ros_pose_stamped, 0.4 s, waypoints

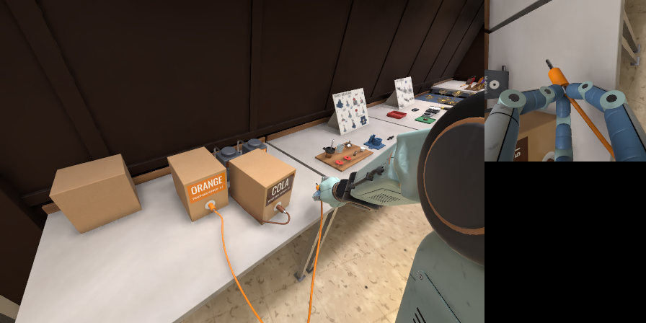R 389 -298 101, 64 -34 -69, -62 30 -72, 4, tips 0 -11 145, 10 4 146, -9 2 145. Base. Camera 63 174 564, 76 -34 -55, -41 -91 0
pose: {position: {x: 0.3891, y: -0.2979, z: 0.1014}, orientation: {x: -0.485, y: 0.782, z: -0.337, w: 0.199}}
gripper: {position: 0.0045}
thumb: {thumb_x: 0.0000, thumb_y: -0.0111, thumb_z: 0.1446}
index: {index_x: 0.0099, index_y: 0.0043, index_z: 0.1458}
middle: {middle_x: -0.0086, middle_y: 0.0021, middle_z: 0.1453}
base: {forward: 0.0000, left: 0.0000, turn_left: 0.000}

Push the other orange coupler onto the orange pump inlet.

pose: {position: {x: 0.4510, y: -0.3225, z: 0.0914}, orientation: {x: -0.648, y: 0.626, z: -0.311, w: 0.303}}
gripper: {position: 0.0000}
thumb: {thumb_x: 0.0000, thumb_y: -0.0104, thumb_z: 0.1443}
index: {index_x: 0.0038, index_y: 0.0026, index_z: 0.1433}
middle: {middle_x: -0.0020, middle_y: 0.0016, middle_z: 0.1422}
base: {forward: 0.0000, left: 0.0001, turn_left: 0.000}
